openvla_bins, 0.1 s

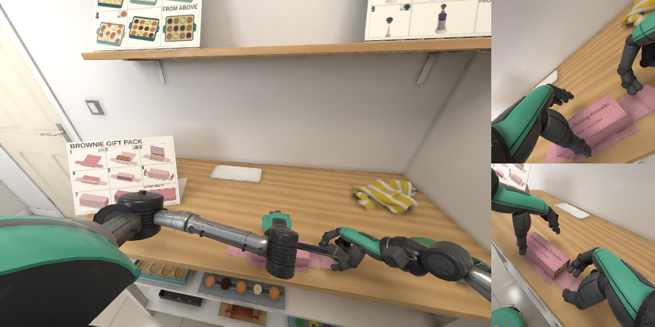R 232 259 451, -42 79 45, -23 -57 79, 31, tips 15 24 124, 24 70 125, 6 70 126, -10 40 66, -21 39 60. L 103 225 487, 5 74 68, -16 67 -72, 96, tips 15 9 124, 21 -101 126, 4 -102 126, -13 -103 122, -28 -102 104. Base. Head 28 30. Camera 534, -2 -85 -53

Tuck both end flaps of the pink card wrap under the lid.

128 128 128 128 128 128 81 128 128 128 128 128 128 128 128 128 128 128 128 128 128 128 128 127 127 128 128 128 254 128 128 128 128 128 128 128 128 128 128 128 128 128 128 128 128 128 128 128 128
